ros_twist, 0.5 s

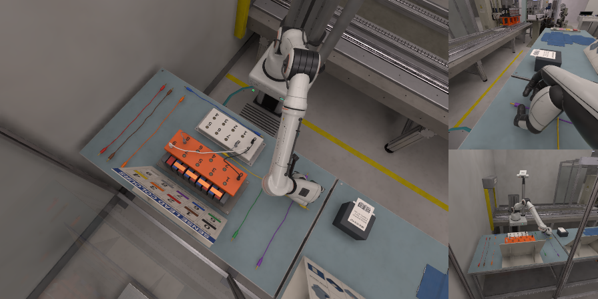R 487 386 32, -56 -1 -83, -2 100 0, 12, tips 25 42 155, 25 91 157, 9 62 106, -14 57 94, -30 55 85. Base. Camera 942 165 1113, -32 -14 -94, -54 84 5

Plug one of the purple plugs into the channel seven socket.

twist: {linear: {x: -0.012, y: 0.001, z: -0.057}, angular: {x: 0.00, y: 0.00, z: 0.01}}
gripper: {position: 0.012}
thumb: {thumb_x: 0.000, thumb_y: 0.000, thumb_z: 0.000}
index: {index_x: 0.000, index_y: 0.000, index_z: 0.000}
middle: {middle_x: 0.000, middle_y: 0.000, middle_z: 0.000}
ring: {ring_x: 0.000, ring_y: 0.000, ring_z: 0.000}
little: {little_x: 0.000, little_y: 0.000, little_z: 0.000}
cmd_vel: {linear: {x: 0.000, y: 0.000}, angular: {z: 0.000}}
